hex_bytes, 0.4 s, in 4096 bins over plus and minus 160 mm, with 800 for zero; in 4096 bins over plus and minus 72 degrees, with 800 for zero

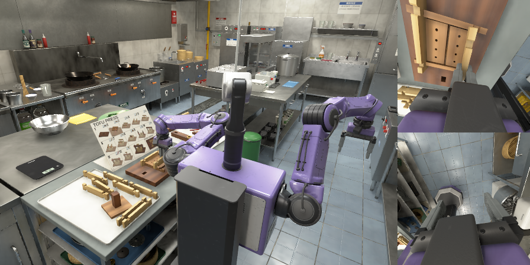R 681 508 939, 0 100 0, 85 0 -52, 94. L -184 707 1205, -1 100 0, 88 1 -47, 11. Base. Camera 805, 1 42 91, 100 -2 0

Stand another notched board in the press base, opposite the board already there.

8008008008008008000008B28418A28017F9844FFF800800800
